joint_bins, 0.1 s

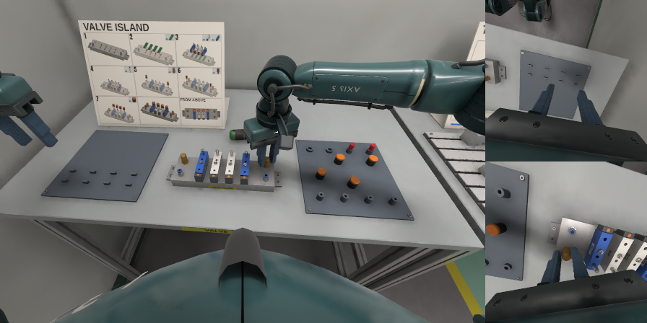R joints 93 24 -98 95 -88 83 -132, 458 -61 49, 0 0 -100, -38 92 0, 21. L joints 119 75 -109 102 -81 97 -158, 415 409 155, 1 0 -100, 7 100 0, 45. Torso joints 360. Base. Head 0 48. Camera 108 0 430, 67 0 -74, 0 -100 0

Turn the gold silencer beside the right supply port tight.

131 128 127 128 131 128 89 48 129 128 129 127 129 130 128 105 125 128 128 128 128 128
